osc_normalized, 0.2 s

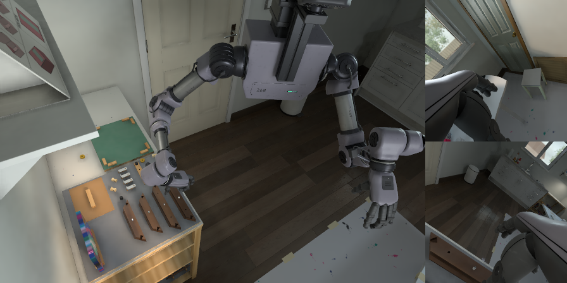R 260 -377 127, -2 3 -100, -50 86 3, 96, tips 15 -12 123, 26 105 124, 5 106 125, -11 40 74, -27 36 71. L 520 209 436, 0 0 -100, -100 0 0, 96, tips 15 12 123, 26 -105 124, 5 -106 125, -16 -106 122, -40 -102 103. Base. Camera 911 -323 1142, -67 8 -73, 3 100 8

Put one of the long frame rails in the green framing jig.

[0.000, 0.000, 0.000, 0.000, 0.000, 0.000, -1.00, 0.000, 0.000, 0.000, 0.000, 0.000, 0.000, 0.000, 0.000, 0.000, -0.003, 0.004, -0.028, 0.001, -0.006, 0.007, 0.000, 0.000, 0.000, 0.000, 0.000, 0.000, -1.00, 0.000, 0.000, 0.000, 0.000, 0.000, 0.000, 0.000, 0.000, 0.000, 0.000, 0.000, 0.000, 0.000, 0.000, 0.000, 0.000, 0.000, 0.000]
